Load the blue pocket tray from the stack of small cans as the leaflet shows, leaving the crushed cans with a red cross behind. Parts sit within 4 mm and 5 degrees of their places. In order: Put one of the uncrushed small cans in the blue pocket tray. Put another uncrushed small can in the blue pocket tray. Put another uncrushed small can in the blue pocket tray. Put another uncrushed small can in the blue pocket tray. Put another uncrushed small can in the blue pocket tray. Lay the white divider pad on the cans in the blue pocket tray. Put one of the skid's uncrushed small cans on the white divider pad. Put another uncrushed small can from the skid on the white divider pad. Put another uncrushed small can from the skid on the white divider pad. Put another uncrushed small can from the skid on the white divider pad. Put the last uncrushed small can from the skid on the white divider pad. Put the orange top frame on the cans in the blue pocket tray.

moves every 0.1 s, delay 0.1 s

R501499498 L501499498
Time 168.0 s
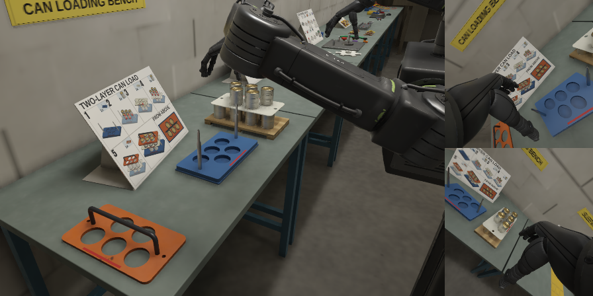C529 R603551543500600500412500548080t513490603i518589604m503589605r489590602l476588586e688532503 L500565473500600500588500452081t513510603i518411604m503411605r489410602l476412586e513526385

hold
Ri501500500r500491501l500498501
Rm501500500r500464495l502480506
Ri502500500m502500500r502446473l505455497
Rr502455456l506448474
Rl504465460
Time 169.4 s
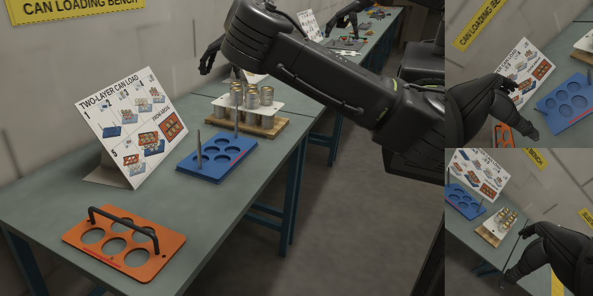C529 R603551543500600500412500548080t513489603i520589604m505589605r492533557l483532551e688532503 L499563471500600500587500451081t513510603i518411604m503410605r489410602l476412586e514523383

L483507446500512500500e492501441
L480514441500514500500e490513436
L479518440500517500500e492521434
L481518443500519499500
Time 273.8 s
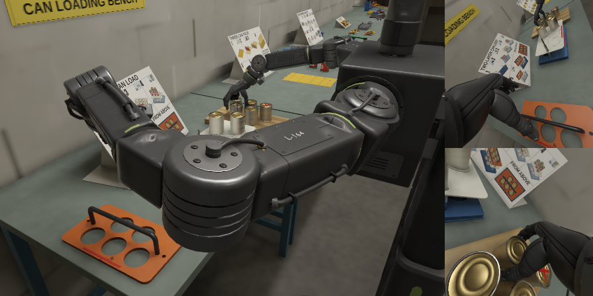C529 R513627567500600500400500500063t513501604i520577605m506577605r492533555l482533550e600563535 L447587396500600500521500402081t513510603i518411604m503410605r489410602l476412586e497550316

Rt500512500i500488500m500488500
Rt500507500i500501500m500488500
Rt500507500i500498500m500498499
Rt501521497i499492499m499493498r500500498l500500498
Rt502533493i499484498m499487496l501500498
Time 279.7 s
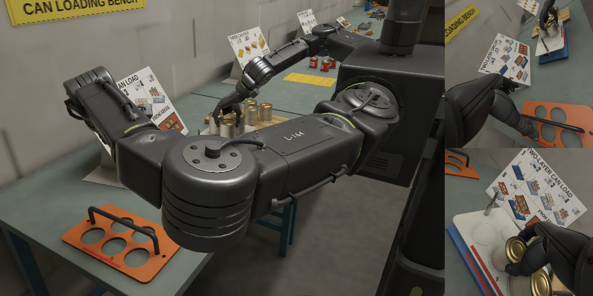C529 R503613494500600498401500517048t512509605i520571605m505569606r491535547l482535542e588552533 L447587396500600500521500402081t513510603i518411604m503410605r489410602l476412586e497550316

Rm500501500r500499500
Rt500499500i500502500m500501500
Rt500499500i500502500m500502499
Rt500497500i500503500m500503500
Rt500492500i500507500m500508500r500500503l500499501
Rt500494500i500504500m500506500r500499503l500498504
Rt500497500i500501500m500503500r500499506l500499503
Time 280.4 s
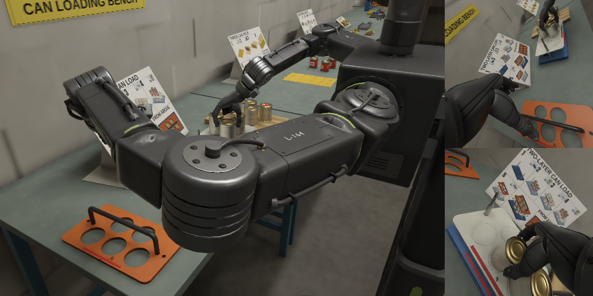C529 R503613494500600498401500517061t512502605i520577605m505575606r492534548l482535543e588552533 L447587396500600500521500402081t513510603i518411604m503410605r489410602l476412586e497550316

Rl501499505
R502495501t500501500
R503488502r500500502l501499503
R506480509r500500502
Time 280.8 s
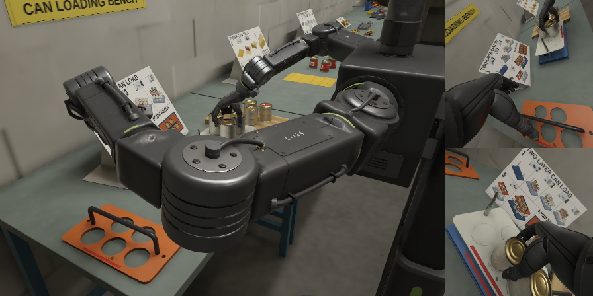C529 R504612494500600498401500517062t512501605i520576605m505577605r492533553l482533548e588552533 L447587396500600500521500402081t513510603i518411604m503410605r489410602l476412586e497550316

R509474518500501500500t500499500l500500502
R513474532t500501500
R518478545500502500500t501500500i500501500m500501500l500500501
R521485556
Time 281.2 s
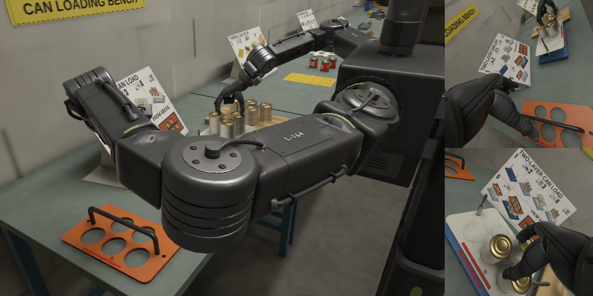C529 R506604501500600498402500518062t512501605i520576605m505577605r492533555l482533550e594549534 L447587396500600500521500402081t513510603i518411604m503410605r489410602l476412586e497550316

R523493561501502500500t500499500i500502500e541500502
R523501563501503500500m500501500
R523509562501504499500t500499500
R523514560501504499500t500499500i500501500m500501500
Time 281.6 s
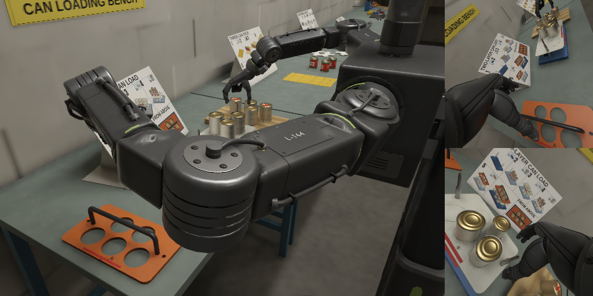C529 R514602522500600498402500520064t513501605i520578605m505578605r492533555l482533550e608549535 L447587396500600500521500402081t513510603i518411604m503410605r489410602l476412586e497550316

R524518559t500499500m500501500
R525518557501503500500
R527517555501503500500
R526517549
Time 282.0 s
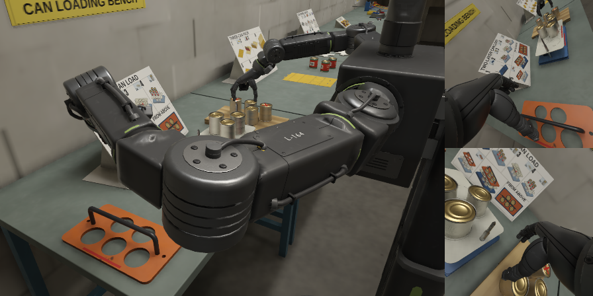C529 R521608542501600499403501524066t513500605i520579605m505579605r492533555l482533550e617553535 L447587396500600500521500402081t513510603i518411604m503410605r489410602l476412586e497550316

R523519543501502500500
R517521531
R512522520e500503501
R507517509e498501501
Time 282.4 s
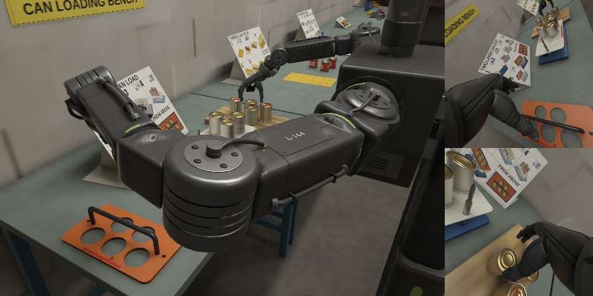C529 R528615556501600499403501526066t513500605i520579605m505579605r492533555l482533550e622555534 L447587396500600500521500402081t513510603i518411604m503410605r489410602l476412586e497550316

hold
R502503500
hold
hold
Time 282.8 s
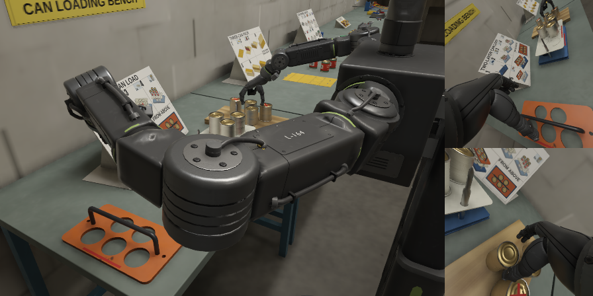C529 R529619558501600499403501526066t513500605i520579605m505579605r492533555l482533550e622556534 L447587396500600500521500402081t513510603i518411604m503410605r489410602l476412586e497550316

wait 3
R500499499
hold
R500499499
hold
hold
R500507498501500501500
R500515497
R501521496
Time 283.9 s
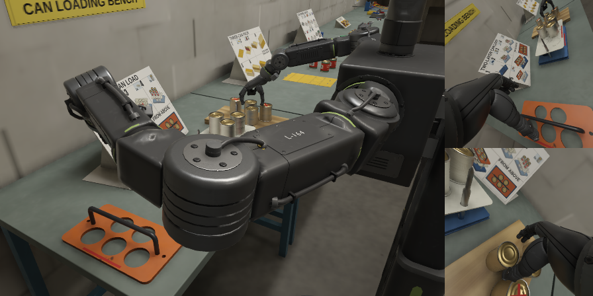C529 R529619558500600500403500526066t513500605i520579605m505579605r492533555l482533550e621556534 L447587396500600500521500402081t513510603i518411604m503410605r489410602l476412586e497550316

R501520497
R501513498
R501507499
hold
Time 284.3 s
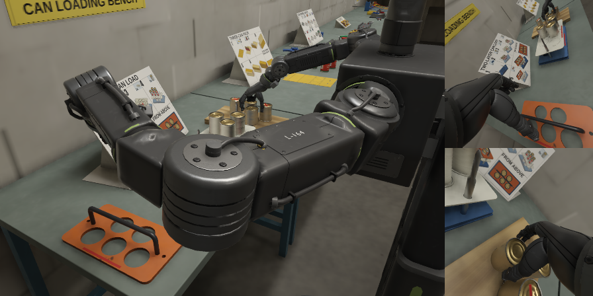C529 R529626557500600500403500526066t513500605i520579605m505579605r492533555l482533550e620557534 L447587396500600500521500402081t513510603i518411604m503410605r489410602l476412586e497550316

Rt500502500i500498500m500497500
Rt500507500i500492500m500492500
Rt500511500i500488500m500488500
Rt500511500i500488500m500488500
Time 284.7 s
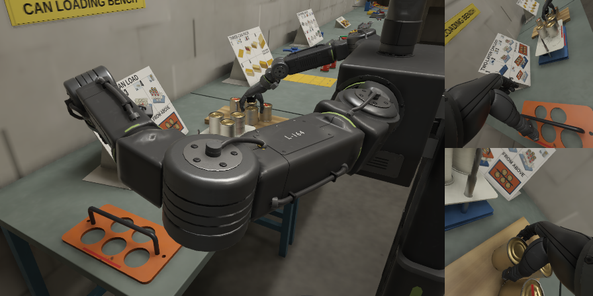C529 R529626557500600500403500526062t513502605i520576605m505576605r492533555l482533550e620557534 L447587396500600500521500402081t513510603i518411604m503410605r489410602l476412586e497550316

Rt500510500i500488500m500491500
Rt500505500i499498500m500498499
Rt501519498i499494499m500493498r500501498l500500498
Rt502531494i498488498m500487496r500500497
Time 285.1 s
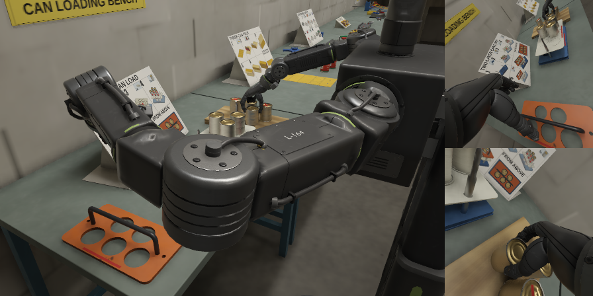C529 R529626557500600500403500526049t512506605i521568606m505568606r492533555l482533550e620557535 L447587396500600500521500402081t513510603i518411604m503410605r489410602l476412586e497550316

R501498499t503534492i499485497m500485496l501500498
R499491498t503534491i498482497m500482495r500500498l501501498
R495482495r500500498
R486474490500501501500r500500498l500500498
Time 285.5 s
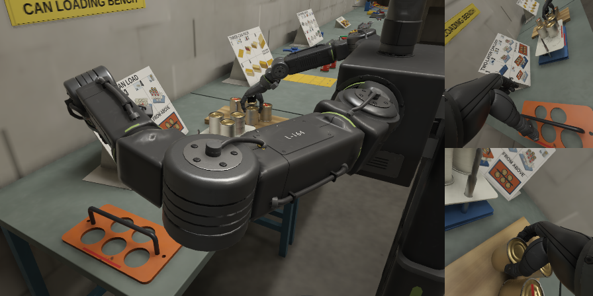C529 R529626557500600500403500526047t513509605i520568605m505569605r492534552l483533548e620557534 L447587397500600500521500402081t513510603i518411604m503410605r489410602l476412586e497550316

R476469484500503500500r500500498l500500498
R465468477500505500500e473489503
R456469470500507500500r500500498l500500498e462488504
R450472465501508500500e456486502
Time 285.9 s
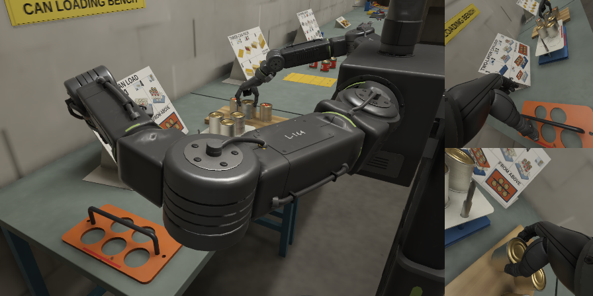C529 R522617552500600500404500529047t513509605i520568605m505569605r492534550l482533546e616555535 L447587397500600500521500402081t513510603i518411604m503410605r489410602l476412586e497549316

R448475463501508501500e450488500
R446479462501508501500e446490497
R445483461500508501500t502534491r500501499l500501499e442491493
R446488459500508500500e438491488
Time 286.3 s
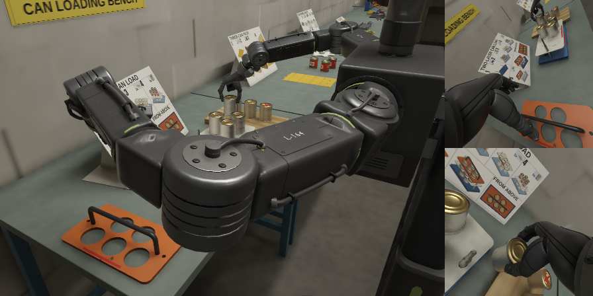C529 R504608540500600501407500537046t513509605i520568605m505569605r492533549l482533544e601551535 L447587396500600500521500402081t513510603i518411604m503410605r489410602l476412586e497550316

R448490457500508500500
R449492455500509501500
R452494453500509501500r500501499l500501499
R462496448500510501500e448496475
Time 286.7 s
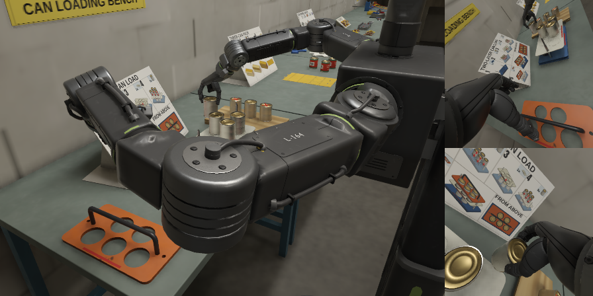C529 R486605526500600500411500547046t513509605i520568605m505569605r492534548l482534543e580548530 L447587396500600500521500402081t513510603i518411604m503410605r489410602l476412586e497550316

R475496442500511501500e455494475
R498496441501511501500
R517498445501510501500e484488488
R529503454500508500500e493482492
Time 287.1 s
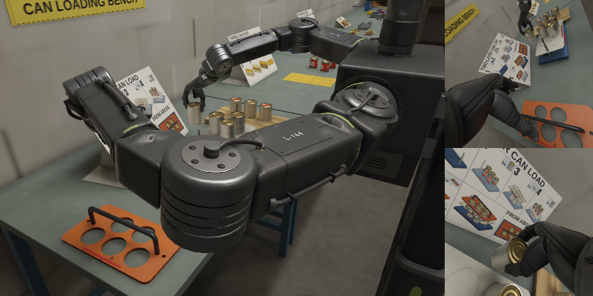C529 R475604507500600501418500557046t513509605i520568605m505569605r492535547l482535543e565546523 L447587396500600500521500402081t513510603i518411604m503410605r489410602l476412586e497550316

R530508465500506500500e496479493
R524514478e497486495
R515517488
R508513495
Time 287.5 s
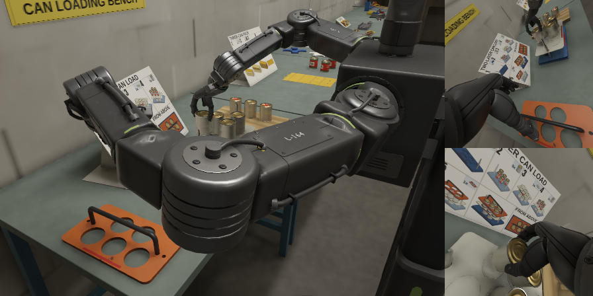C529 R484606494499600501423498564046t513509605i520568605m505569605r492535547l482535543e563541520 L447587396500600500521500402081t513510603i518411604m503410605r489410602l476412586e497550316

R505507498499500499500
R503501500
hold
hold
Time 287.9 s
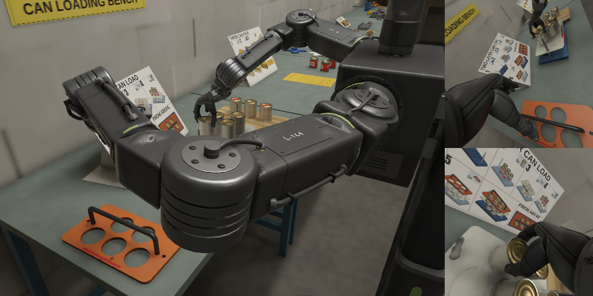C529 R486610492500600501423499564046t513509605i520568605m505569605r492535547l482535543e563541520 L447587396500600500521500402081t513510603i518411604m503410605r489410602l476412586e497550316

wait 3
R502499501
hold
R502499501
hold
hold
R500502502
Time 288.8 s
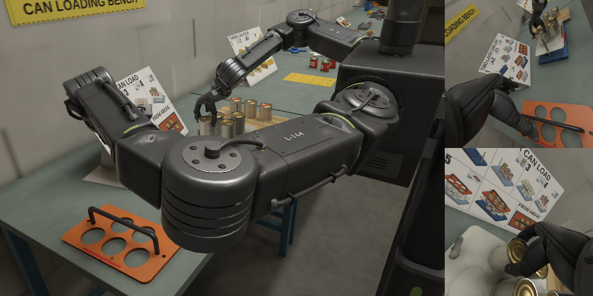C529 R486610492500600501423499564046t513509605i520568605m505569605r492535547l482535543e563541520 L447587396500600500521500402081t513510603i518411604m503410605r489410602l476412586e497550316

R498505503
R498508503
R499508501
R500506500
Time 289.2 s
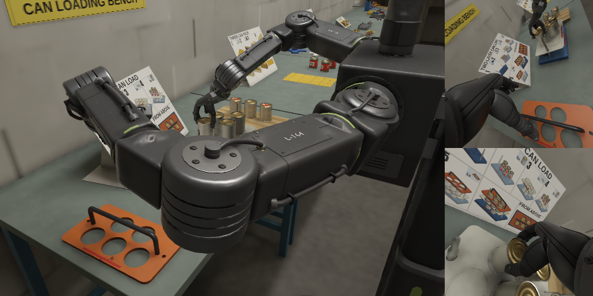C529 R485612493500600501423500564046t513509605i520568605m505569605r492535547l482535543e562542520 L447587396500600500521500402081t513510603i518411604m503410605r489410602l476412586e497550316

hold
hold
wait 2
R501499501
hold
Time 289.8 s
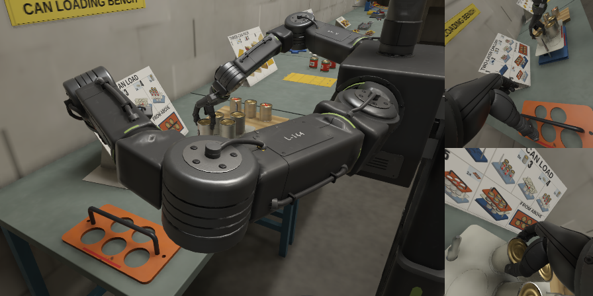C529 R485613493500600501423500564046t513509605i520568605m505569605r492535547l482535543e562543520 L447587396500600500521500402081t513510603i518411604m503410605r489410602l476412586e497550316

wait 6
Rt501524495i499488498m500487497r500501500
Rt500507500i500496500m500496500r500501500
Rt500499500i500501500m500501500r500499500
Rt500499500i500502500m500502500r500499500
Rt500499500i500503500m500502500
Rt500499500i500503500m500503500
Rt500494500i500506500m500506500r500500501l500500501
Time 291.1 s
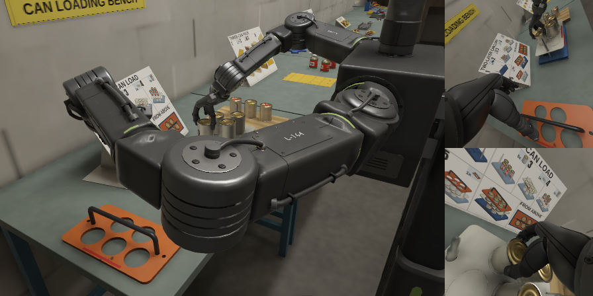C529 R485613493500600501423499564052t513506604i520570605m505571605r492535547l482535543e562543520 L447587396500600500521500402081t513510603i518411604m503410605r489410602l476412586e497550316

Rt500494500i500506500m500507500r500501504l500499503
Rt500496500m500504500r500500504l501498505
Rt500500499i499501500r500499503l500499503
R502498500t500501500r500498503l501498503
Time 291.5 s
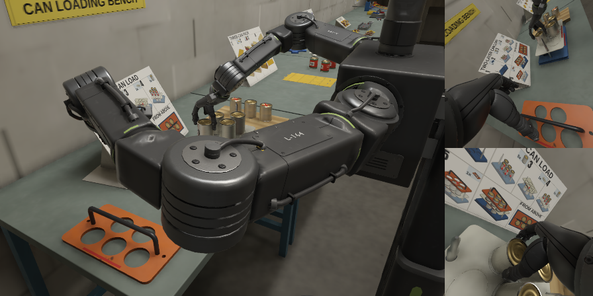C529 R485613493500600501423499564063t513500605i520576605m505577606r492535550l482534545e562543520 L447587396500600500521500402081t513510603i518411604m503410605r489410602l476412586e497550316

R504491502t500501500r500498503l501499502
R507484505500499500500l501499502
R515479512500495500500t500501500
R523478520500490500500i500501500r500500501l500500501
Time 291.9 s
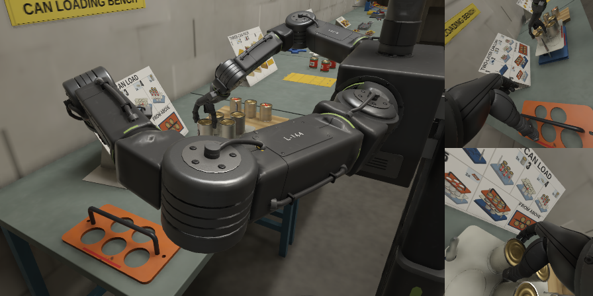C529 R485610494500600501423499564062t513501604i520576605m505577606r492533553l483532548e563542521 L447587396500600500521500402081t513510603i518411604m503410605r489410602l476412586e497550316

R533481529500485500500
R540486538500481500500t500499500e561496526
R542492544500479500500t500499500r499501501l500501501e567501524
R540497549500478500500i500501500m500501500e566506519
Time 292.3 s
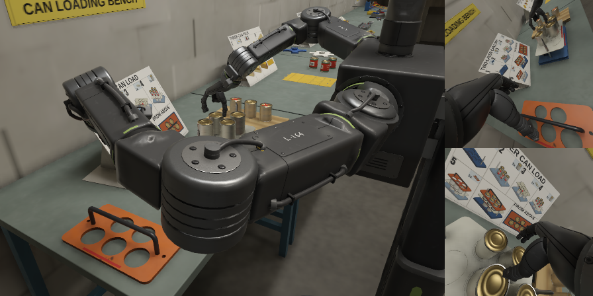C529 R495604503500600501414499551062t513502604i520577605m505577606r492533554l482532549e578540529 L447587396500600500521500402081t513510603i518411604m503410605r489410602l476412586e497550316

R537503552500478499500e561511514
R534508556500478499500t500499500e554513509
R531511558500479500500
R530512559500479500500t500499500i500501500m500501500
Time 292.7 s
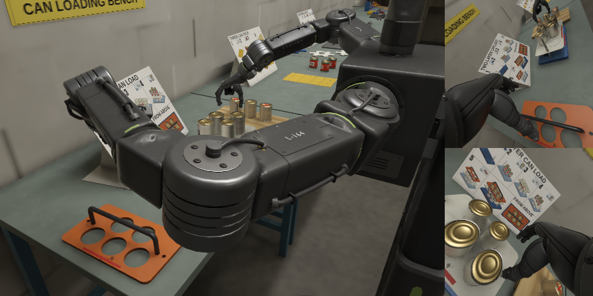C529 R507604520500600501404500527063t513501604i520578605m505578606r491534555l482533550e600542534 L447587396500600500521500402081t513510603i518411604m503410605r489410602l476412586e497550316

R529511560500480500500t500499500
R528509561500480500500
R526507561500480500500
R524506561501481501500
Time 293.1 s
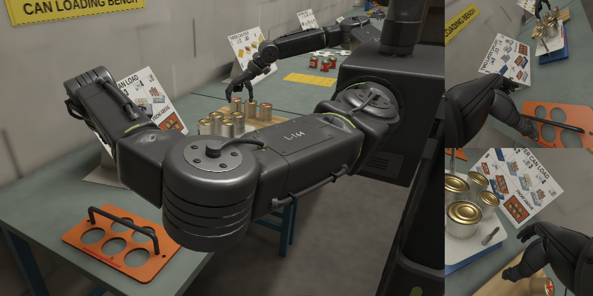C529 R517608541500600500400500503065t513500604i520579606m505578606r491534555l482533550e612548535 L447587396500600500521500402081t513510603i518411604m503410605r489410602l476412586e497550316

R523506561501482501500
R523508560501484501500e484511502
R521511554501487500500e478508501
R518514545501491500500
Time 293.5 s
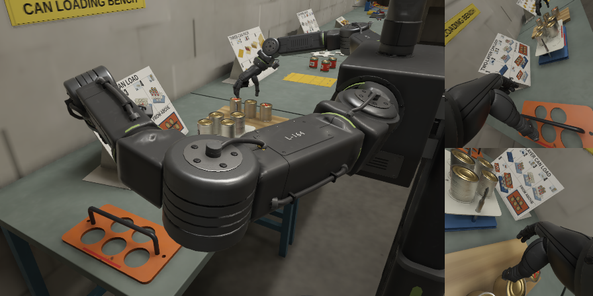C529 R524611562500600500402500482066t513500604i520579606m505579606r491534555l482533550e612553535 L447587396500600500521500402081t513510603i518411604m503410605r489410602l476412586e497550316

R513517531501495500500
R508517519
R504512509
hold
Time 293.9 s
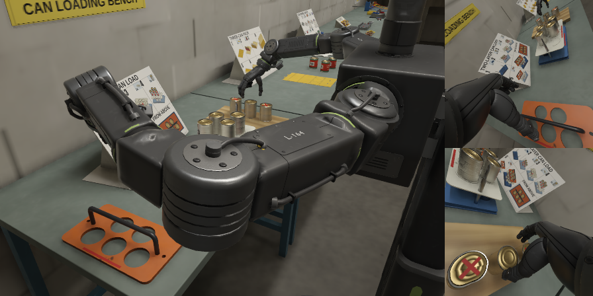C529 R529617575500600500403500474066t513500604i520579606m505579606r491534555l482533550e605556536 L447587397500600500521500402081t513510603i518411604m503410605r489410602l476412586e497550316

hold
R501500499
hold
hold
hold
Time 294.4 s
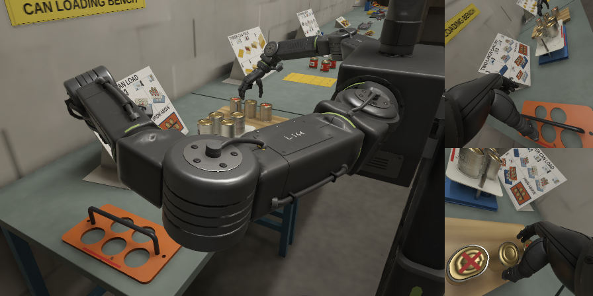C529 R529618576500600500403500474066t513500604i520579606m505579606r491534555l482533550e604557536 L447587396500600500521500402081t513510603i518411604m503410605r489410602l476412586e497550316

hold
R500499498
hold
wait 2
R500506498
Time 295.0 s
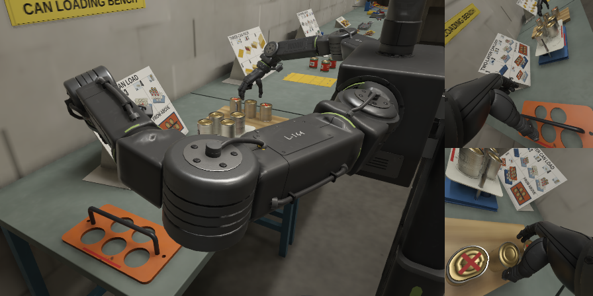C529 R529618576500600500403500474066t513500604i520579606m505579606r491534555l482533550e604557536 L447587396500600500521500402081t513510603i518411604m503410605r489410602l476412586e497550316

R499514497
R499520497
R500521498
R500514499
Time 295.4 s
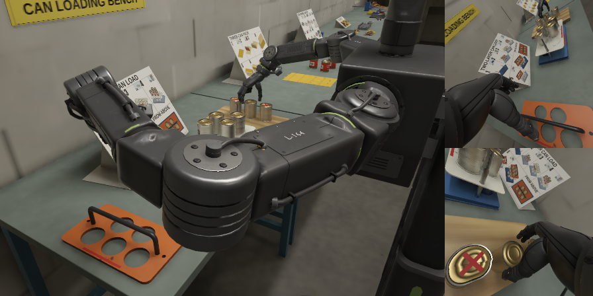C529 R529623575500600500403500474066t513500604i520579606m505579606r491534555l482533550e603559536 L447587396500600500521500402081t513510603i518411604m503410605r489410602l476412586e497550316

hold
hold
Rt500503500i500498500m500498500
Rt500509500i500492500m500492500
Rt500512500i500489500m500488500
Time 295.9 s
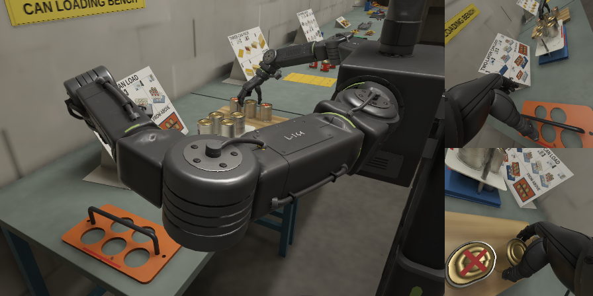C529 R529626575500600500403500474063t513501604i520578606m505578606r491534555l482533550e602560535 L447587396500600500521500402081t513510603i518411604m503410605r489410602l476412586e497550316

Rt500512500i500489500m500488500
Rt500499500i500489500m500488500
Rt500506500i500499500m500497499
Rt501521497i499495499m500493497r500500498l500500498
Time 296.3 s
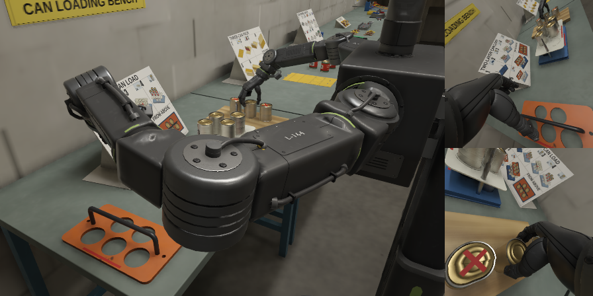C529 R529626575500600500403500474049t512505604i520567606m505567606r491534555l482533550e602560535 L447587396500600500521500402081t513510603i518411604m503410605r489410602l476412586e497550316

Rt503537492i499492498m500490496
R501498499t503536491i499487498m500486496r500500497
R499491497t503534491i499482497m499481495l501500498
R496482494t502533491r500500498
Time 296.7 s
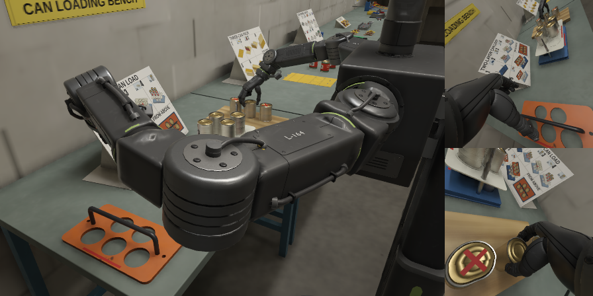C529 R529626575500600500403500474047t513510604i520570605m505570605r491534553l482533548e603560535 L447587397500600500521500402081t513510603i518411604m503410605r489410602l476412586e497550316

R489473486r500500498l501501498
R483468478500501500500m500481495r500500498l500500498
R475465469500503500500e501480500 Le499501501
R470464463500504500500r500500498l500500498e497479500
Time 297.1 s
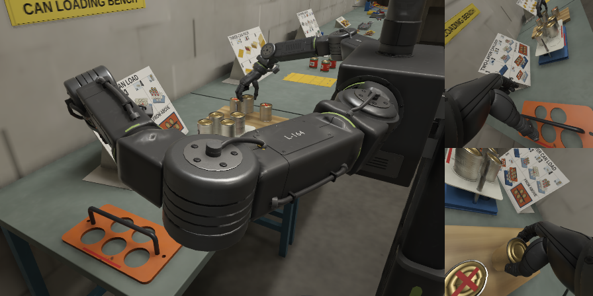C529 R524618570500600500403500475046t513510605i520569605m505570605r492534551l482534546e604557536 L447587397500600500521500402081t513510603i518411604m503410605r489410602l476412586e497550316

R466465458499505500500e493479499
R464466454499505501500e488480499
R464468451499505501500r500501498l500501498e485479498
R466468450500505501500
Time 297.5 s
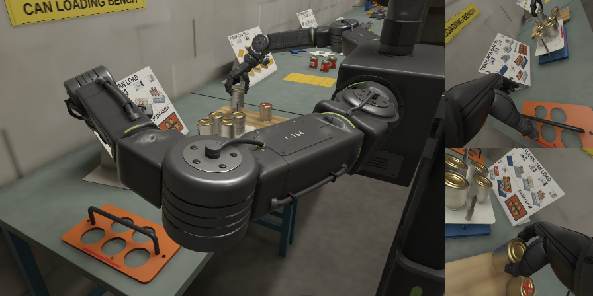C529 R512606556500600500402500481046t513510605i520569605m505570605r492534549l482534544e603550535 L447587397500600500521500402081t513510603i518411604m503410605r489410602l476412586e497550316

R469469448500506500500
R472470447500506500500
R475473444500507500500e482475493
R479476442500507501500r500501500e482472491
